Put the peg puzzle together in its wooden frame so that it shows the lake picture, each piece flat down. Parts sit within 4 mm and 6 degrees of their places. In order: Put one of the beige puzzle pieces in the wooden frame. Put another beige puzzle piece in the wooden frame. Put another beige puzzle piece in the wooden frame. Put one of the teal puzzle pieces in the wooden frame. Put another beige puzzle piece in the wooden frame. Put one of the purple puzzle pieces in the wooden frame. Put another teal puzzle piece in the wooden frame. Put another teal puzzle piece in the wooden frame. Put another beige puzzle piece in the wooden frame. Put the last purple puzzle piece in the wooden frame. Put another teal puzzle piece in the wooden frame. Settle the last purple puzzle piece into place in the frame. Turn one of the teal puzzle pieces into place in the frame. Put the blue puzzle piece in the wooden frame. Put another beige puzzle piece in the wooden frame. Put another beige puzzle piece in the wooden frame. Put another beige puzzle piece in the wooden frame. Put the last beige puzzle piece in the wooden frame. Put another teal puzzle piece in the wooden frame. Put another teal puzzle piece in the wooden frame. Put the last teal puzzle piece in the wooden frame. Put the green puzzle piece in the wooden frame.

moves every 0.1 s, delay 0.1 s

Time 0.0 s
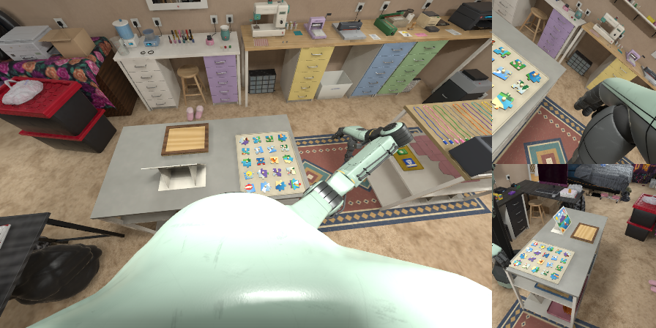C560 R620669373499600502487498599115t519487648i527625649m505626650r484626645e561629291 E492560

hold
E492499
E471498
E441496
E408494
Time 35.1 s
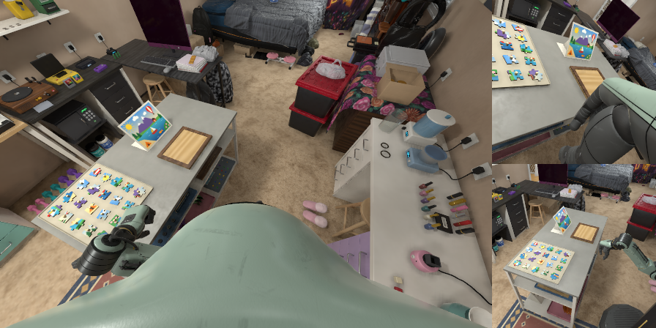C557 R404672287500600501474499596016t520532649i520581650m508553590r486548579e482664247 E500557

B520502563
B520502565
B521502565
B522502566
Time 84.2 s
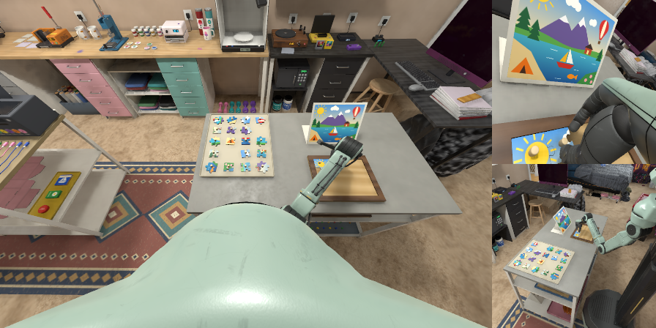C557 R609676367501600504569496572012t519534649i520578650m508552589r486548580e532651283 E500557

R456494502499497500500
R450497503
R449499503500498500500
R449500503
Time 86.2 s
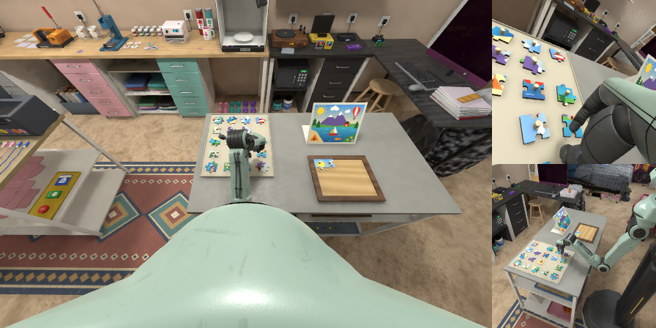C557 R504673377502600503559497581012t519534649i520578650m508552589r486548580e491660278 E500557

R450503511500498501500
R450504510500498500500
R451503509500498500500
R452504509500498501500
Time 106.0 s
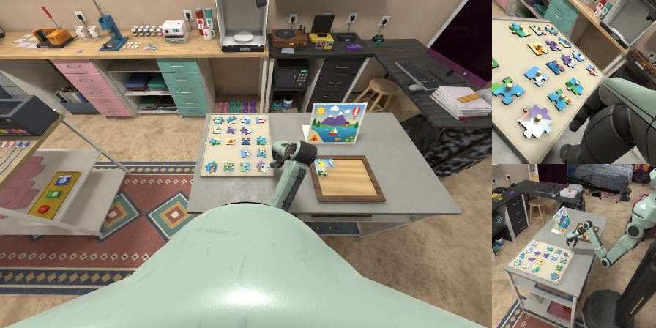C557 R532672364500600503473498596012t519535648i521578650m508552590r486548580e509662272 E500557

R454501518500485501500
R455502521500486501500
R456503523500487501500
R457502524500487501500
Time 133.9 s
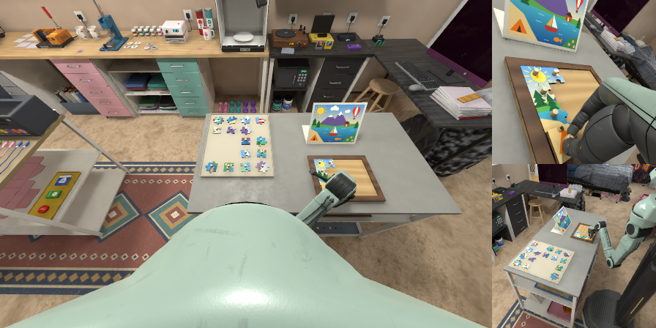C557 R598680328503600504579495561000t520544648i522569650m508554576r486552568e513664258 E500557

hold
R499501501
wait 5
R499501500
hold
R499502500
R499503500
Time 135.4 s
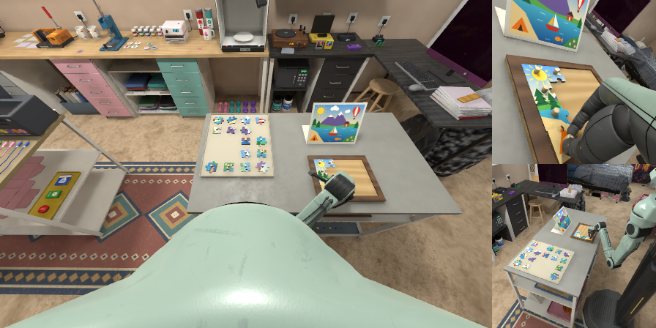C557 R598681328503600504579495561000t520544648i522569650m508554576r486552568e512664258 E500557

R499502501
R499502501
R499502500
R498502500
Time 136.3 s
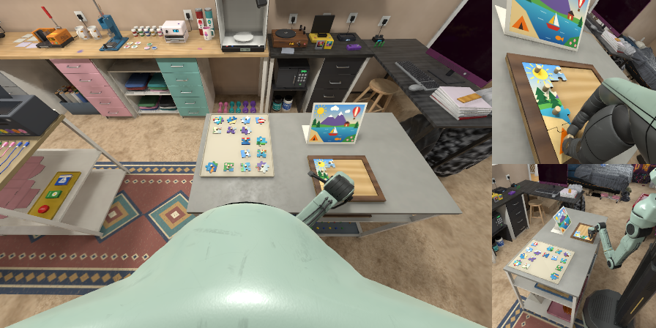C557 R598682328504600504579495561000t520543648i522569650m508554576r486552568e512664257 E500557

Rt501509498i501492498
Rt500503499i500497499
Rt500499500i500501500
hold
Rt500499500
Rt500499500i500501500
Rt500497500i499503500
Rt500493500i499507500m500499503r500498503
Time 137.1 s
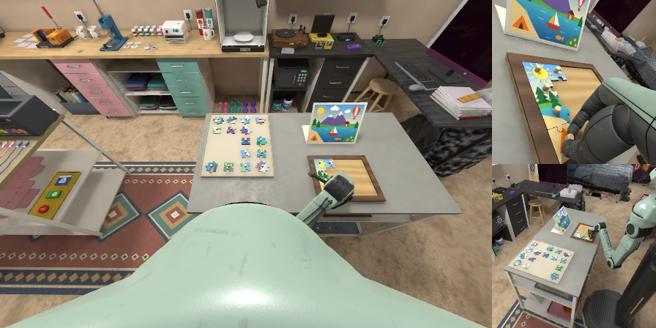C557 R598682328503600504579495561003t519541648i521571650m508554576r486552568e512664257 E500557

Rm500497505r500497507
Rm500499509r500497508
Rm500500507r500499507
Rm500500505r500500505
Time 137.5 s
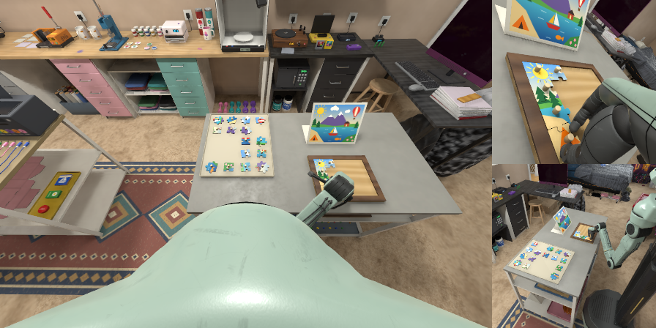C557 R598682328503600504579495561011t519535648i521578650m508552584r486549576e512664257 E500557

Rm499499504r500500503
Rm499500503
hold
Rm500501502r500500501
hold
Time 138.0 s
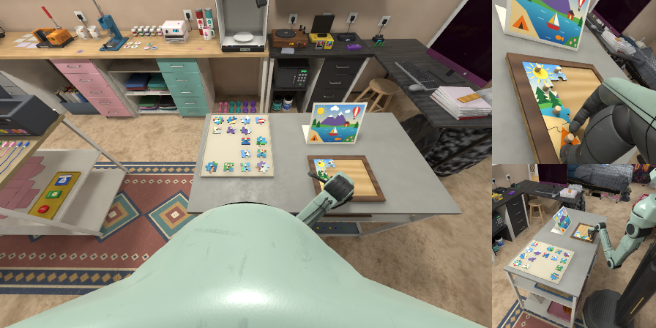C557 R598682328503600504579495561011t519535648i521578650m508552589r486549580e512664257 E500557

R499500501
R499499501
R499497500
R499493500
R499489500
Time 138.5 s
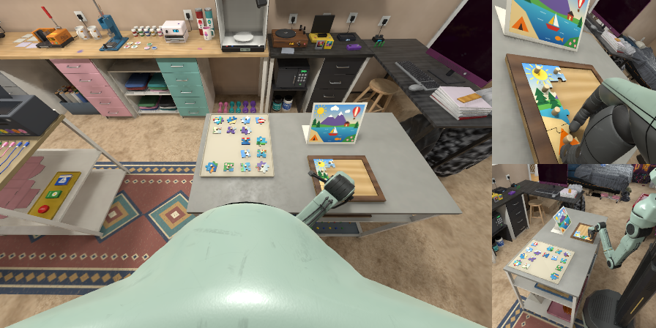C557 R598680328504600504579495561011t519535648i521578650m508552589r486549580e513664258 E500557

R497487502
R489487506500501501500
R480488512
R469491518499501500500
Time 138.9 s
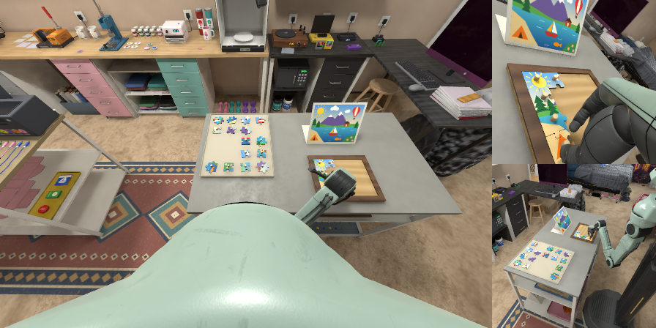C557 R594674331503600505580495560011t519535648i521578650m508552589r486549580e513663260 E500557

R460495523499501500500
R457498526
R457499527
R457499527500501501500
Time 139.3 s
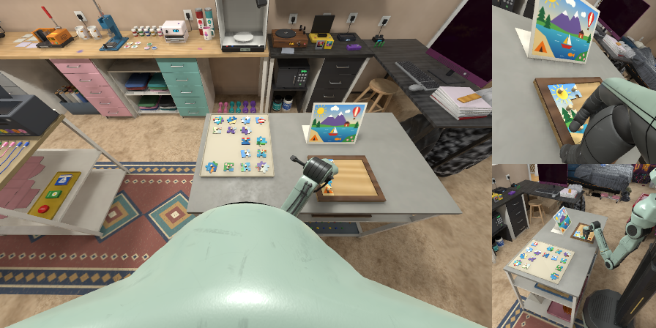C557 R577672341504600504581495559011t519535648i521578650m508552589r486549580e508664262 E500557

R457500528
R459500529
R460500530499501501500
R462501532
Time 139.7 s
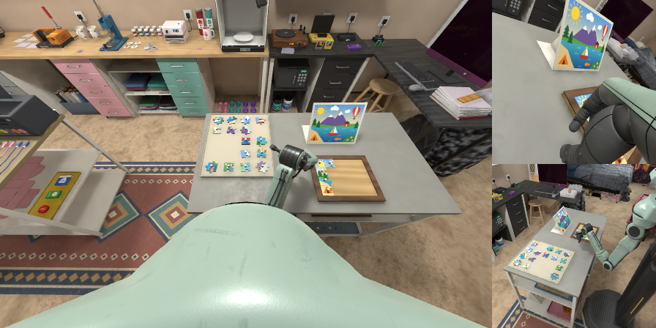C557 R559672353503600503582496557011t519535648i521578650m508552589r486549580e505663267 E500557

R464501535
R466501536500501501500
R467500537
R468501538
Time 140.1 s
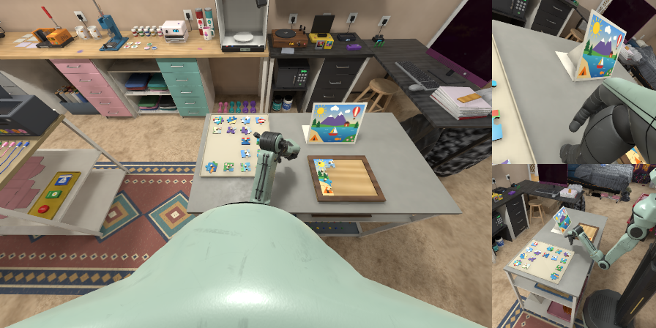C557 R543672369502600502583497556011t519535648i521578650m508552589r486549580e502660278 E500557

R469501539500500500500
R470502540500501500500
R470502540
R470502540
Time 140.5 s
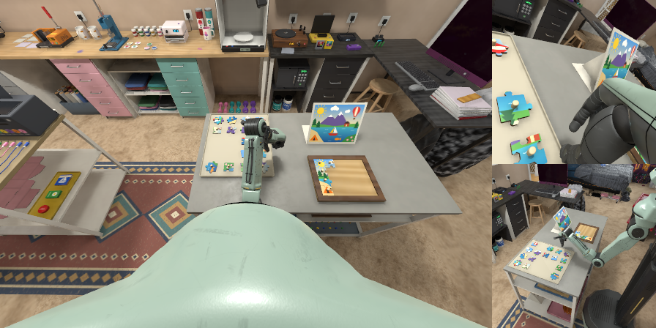C557 R530672386502600502583497555011t519535648i521578650m508552589r486549580e498655291 E500557

R471503541501500501500
R471503541501501501500
R471503541
R472503541500501500500
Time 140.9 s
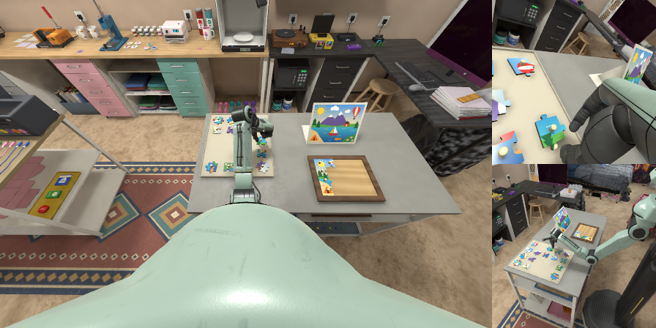C557 R517673404502600501584498554011t519535648i521578650m508552589r486549580e493646305 E500557

R473504541
R475504539
R477504537501501501500
R479504533
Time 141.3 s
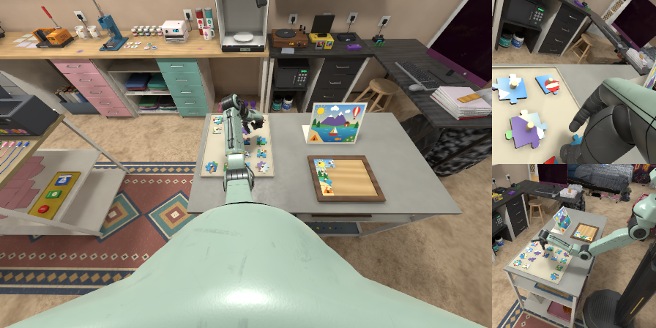C557 R506675421501600500585499553011t519535648i521578650m508552589r486549580e487633319 E500557

R483506528
R488510520501501500500
R493513512
R497514506
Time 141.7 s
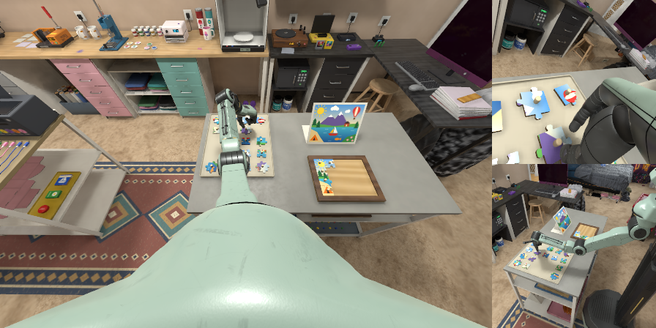C557 R501678430501600500586499552011t519535648i521578650m508552589r486549580e484623327 E500557

R499514502
R500512501
R500510500
R499507501
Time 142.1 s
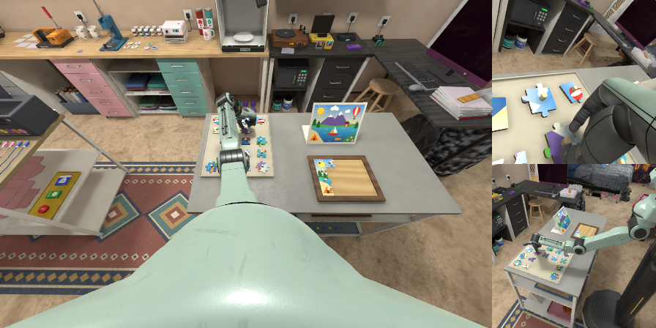C557 R501683431501600501585498552011t519535648i521578650m508552589r486549580e484623327 E500557

R499507501
hold
hold
R499501500
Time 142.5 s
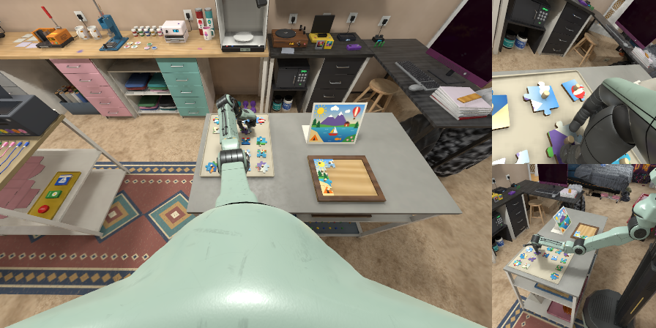C557 R501684431501600501585498552011t519535648i521578650m508552589r486549580e484622327 E500557

hold
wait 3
R499502501
hold
hold
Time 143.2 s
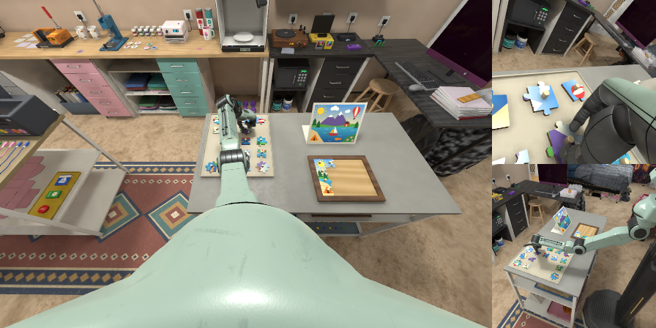C557 R501685431501600501585498552011t519535648i521578650m508552589r486549580e484622327 E500557

R499501499
R499500498500501500500t500504500i500496500
hold
Rt500504500i500495500
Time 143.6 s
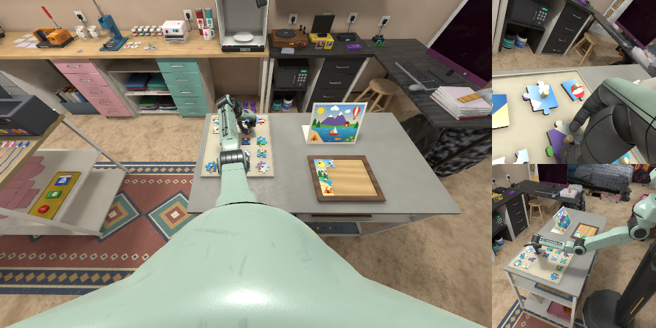C557 R501684430501600501586498551009t519537648i521576650m508552589r486549580e484623327 E500557

Rt500504500i501495500
Ri501495500
Rt500503500i501495500
Rt500504500i500495500
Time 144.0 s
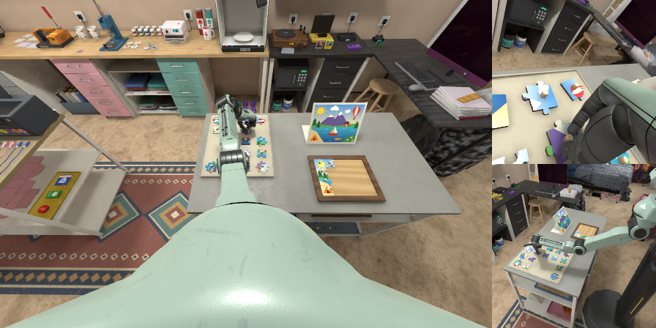C557 R501684430501600501586498551001t519541648i522570650m508552589r486549580e484623327 E500557

R499498501t500499500i500499500
R499495501t500504499i500495498m500500499r500500499
R499490500t501509497i502491496m500500496r500500496
R499487500500499500500t501513496i502488496
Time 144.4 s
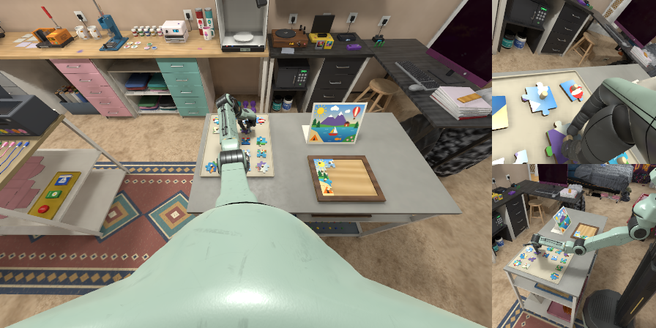C557 R501682430501600501586498551000t519541649i522568650m508552589r486549579e484623327 E500557

R499487499500496500500i502490496m500500496r500500496
R502489497500493500500i501489496m500500496r500500497
R507492491500489500500i502489496m500500496r500500497
R512494485500486500500m500500496r500501497
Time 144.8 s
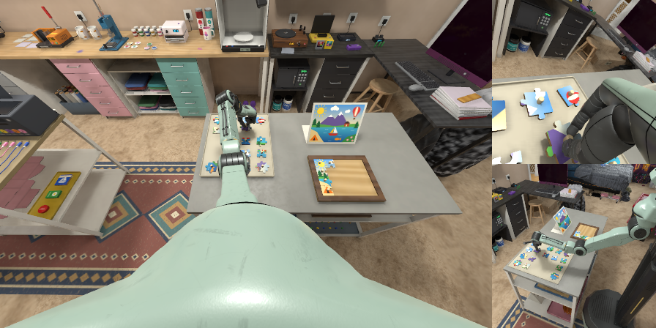C557 R502676429501600502581498558000t519542648i522567650m508553583r486549574e486629323 E500557

R518496478500485500500m500500496r500501497
R522496473500484500500
R525497469499485500500m500500497r500501497
R529498466499486500500
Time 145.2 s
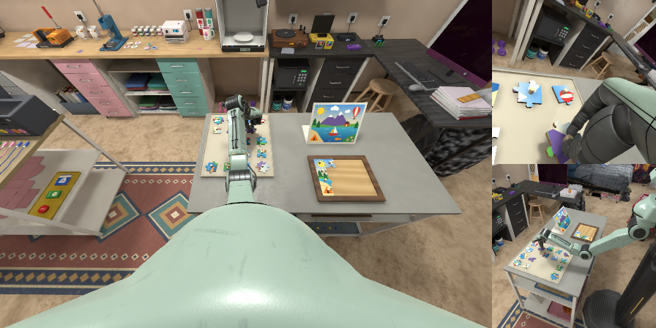C557 R510673420501600502566498575000t519542648i522567650m508553579r486550571e494642310 E500557

R531499464500486500500t502512496m500501497r500501497
R531499464500486500500
R531499464499487500500
R532500465499488501500
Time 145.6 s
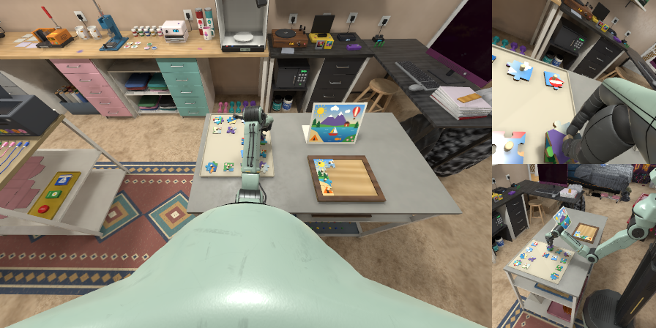C557 R524672405501600503548497588000t519543648i522568650m508554576r486551568e502651297 E500557

R533501465499488501500
R534501466499487500500
R534501467499487500500
R535501469499487500500
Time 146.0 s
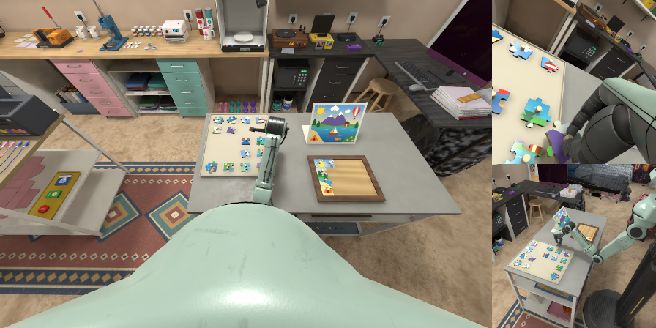C557 R539672390500600503530498595000t519543648i522568650m508554576r486551567e509656286 E500557

R537501471499486500500
R538501472499484500500
R540501474499484500500
R542501477499485500500
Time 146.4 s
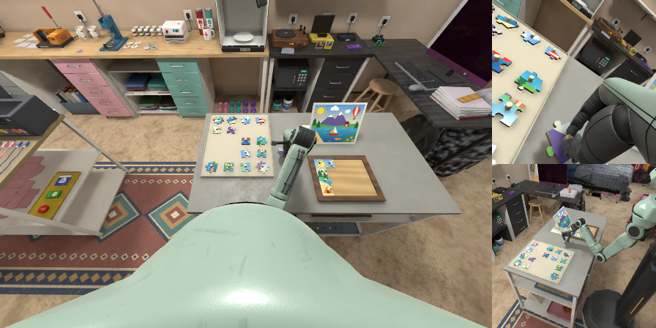C557 R556672378500600502508498600000t519543648i522568650m508554576r486551567e519656282 E500557

R543502480500486500500
R544502482500487500500
R544502482499488500500
R545502483499488500500
